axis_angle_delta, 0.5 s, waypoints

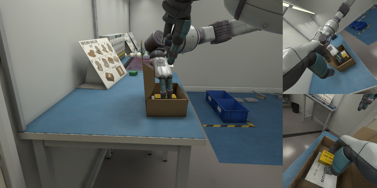R 818 41 52, -9 -1 -100, -6 100 0, 58, tips 22 19 153, 30 97 155, 6 98 154. L 823 238 256, 14 -19 -97, -7 98 -21, 16, tips 22 -33 153, 23 -84 155, 8 -54 93. Base. Camera 870 829 332, 6 -94 -32, -100 -7 0

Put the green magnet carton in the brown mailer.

right position: -0.4 -0.3 4.5; gripper: 5.8; thumb: 0.0 -0.1 0.0; index: 0.0 -0.1 0.0; middle: 0.0 -0.1 0.0
left position: 0.0 0.0 0.0; gripper: 1.6; thumb: 0.0 0.0 0.0; index: 0.0 -0.1 0.0; middle: 0.0 0.0 0.0
base: 0.0 0.0 0.0
